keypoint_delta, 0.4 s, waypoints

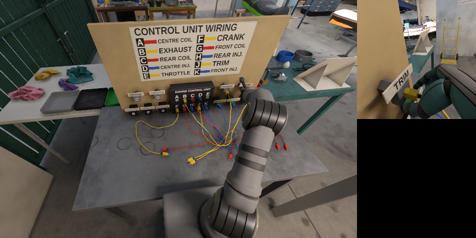R 393 534 681, -14 63 77, 98 0 18, 18, tips 12 19 104, 13 62 105, 5 37 58. Base. Head -8 49. Camera 707, 0 75 66, 100 0 0

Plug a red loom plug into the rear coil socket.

R501495495495500500504500502t501499500i500499500m500499504 B500500500
